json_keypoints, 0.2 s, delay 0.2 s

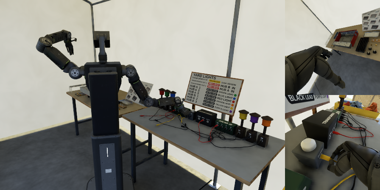R 126 -761 861, 32 -38 -87, -89 -43 -14, 0, tips 14 31 90, 16 46 92, 6 38 53, -8 36 47, -18 35 43. L 479 306 1435, 0 0 -100, -100 0 0, 81, tips 13 10 103, 18 -89 104, 3 -90 105, -11 -90 102, -24 -88 86. Base. Camera -1462 -54 1570, 95 -16 -28, -17 -99 0
{"right": {"points": [88.2, -715.6, 965.7, 135.1, -756.9, 862.8, 117.2, -765.4, 860.0], "thumb": [14.4, 30.8, 90.4], "index": [16.0, 45.8, 92.1], "middle": [5.5, 37.7, 52.8], "ring": [-8.4, 35.8, 47.1], "little": [-18.3, 34.7, 42.9]}, "left": {"points": [478.6, 306.0, 1554.8, 428.2, 305.8, 1434.8, 528.8, 305.9, 1434.8], "thumb": [12.7, 10.4, 103.3], "index": [17.7, -89.1, 104.2], "middle": [3.3, -89.5, 105.2], "ring": [-10.6, -90.1, 102.1], "little": [-23.6, -87.9, 85.7]}, "base": [0.0, 0.0, 0.000]}

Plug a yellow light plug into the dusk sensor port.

{"right": {"points": [91.5, -720.3, 967.3, 138.9, -761.2, 864.4, 120.7, -770.0, 861.6], "thumb": [16.0, 40.2, 85.4], "index": [17.6, 35.5, 86.4], "middle": [5.5, 37.7, 52.7], "ring": [-8.6, 35.9, 47.5], "little": [-17.9, 34.7, 43.3]}, "left": {"points": [478.8, 305.7, 1554.7, 428.6, 305.6, 1434.7, 529.2, 305.7, 1434.7]}, "base": [-0.1, 0.1, 0.000]}
